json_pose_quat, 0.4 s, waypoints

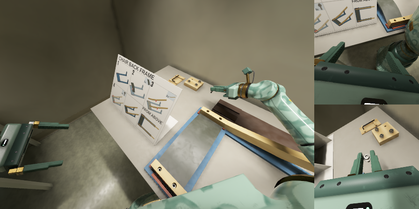R 524 -438 133, 80 36 -49, 33 -93 -15, 19. L 368 251 172, 11 -79 -60, -99 -6 -11, 110. Base. Head -14 49. Camera 166 -19 512, 64 -16 -75, -25 -97 0
{"right": {"position": [0.524, -0.438, 0.133], "rotation": [0.149, -0.855, -0.109, -0.484], "gripper": 0.019}, "left": {"position": [0.368, 0.251, 0.172], "rotation": [0.267, 0.636, -0.631, 0.356], "gripper": 0.110}, "base": [0.000, 0.000, 0.000], "head": [-0.248, 0.851]}

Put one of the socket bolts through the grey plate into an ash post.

{"right": {"position": [0.408, -0.423, 0.109], "rotation": [0.087, -0.872, -0.124, -0.465], "gripper": 0.010}, "left": {"rotation": [0.267, 0.636, -0.631, 0.355]}, "head": [-0.249, 0.851]}
